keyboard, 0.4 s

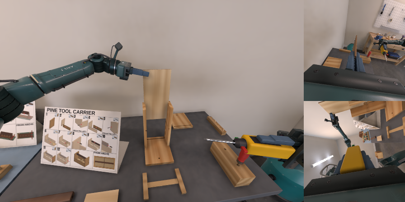R 313 265 213, -99 0 16, 0 100 0, 42. L -26 125 490, 97 23 10, 11 0 -99, 3. Base. Head 9 29. Camera 566, 0 48 88, 100 0 0

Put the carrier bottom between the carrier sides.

R> x10 L> f9 s1 x3
